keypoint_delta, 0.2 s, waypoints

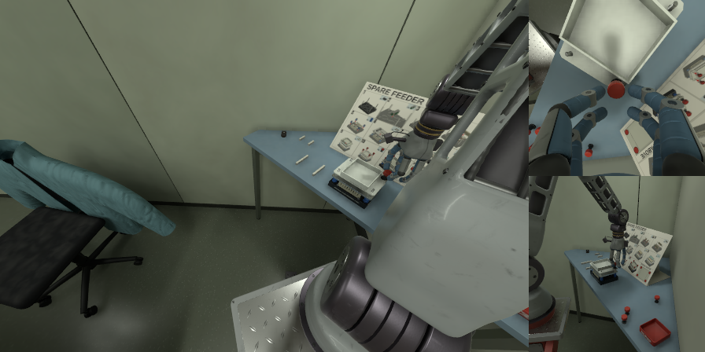R 432 414 408, 0 100 0, 22 0 98, 31, tips 18 -23 147, 18 24 147, -18 23 146, -18 -23 147. Base. Camera 527, 0 73 69, 100 0 0

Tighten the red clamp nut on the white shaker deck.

R500500509526500496474500504t500500500i500500500m500500500r500500500
